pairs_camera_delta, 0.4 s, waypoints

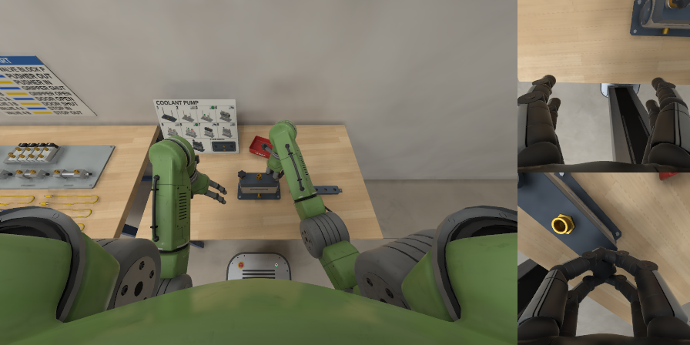R 79 7 758, 1 50 86, 69 -63 36, 0, tips 22 -2 142, 18 4 142, -18 4 143, -18 -2 143. L -199 87 618, 0 50 87, 100 0 0, 126, tips 18 74 147, 18 -74 147, -18 -74 147, -18 74 147. Base. Head 0 60. Camera 841, 0 -50 -87

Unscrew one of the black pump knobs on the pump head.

R: position x=-2 y=-4 z=-5 rotation rx=+0.4 ry=-12.6 rz=-21.0 thumb thumb_x=-4 thumb_y=+23 thumb_z=-16 index index_x=+0 index_y=-36 index_z=-28 middle middle_x=+0 middle_y=-38 middle_z=-29 ring ring_x=+0 ring_y=+34 ring_z=-29 | L: position x=+0 y=+1 z=+0 rotation rx=+0.1 ry=+0.0 rz=+0.0 | base forward=+0 left=+0 turn_left=+0.0 | head pan=+0.1 tilt=-0.1
